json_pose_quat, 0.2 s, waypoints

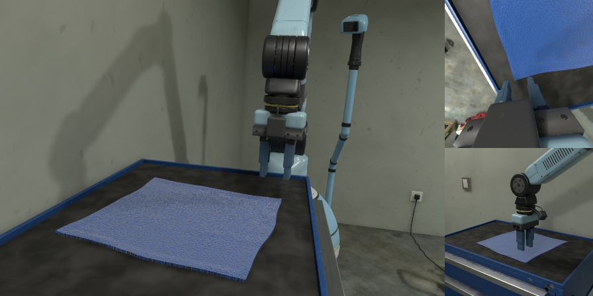R 750 -19 1027, 0 0 -100, -14 -99 0, 36. Camera 1406 -2 1216, -96 -19 -22, -20 98 5
{"arm": {"position": [0.750, -0.019, 1.027], "rotation": [0.000, 0.998, -0.070, 0.001], "gripper": 0.036}}

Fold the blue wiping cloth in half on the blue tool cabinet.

{"arm": {"position": [0.748, -0.027, 0.979]}}
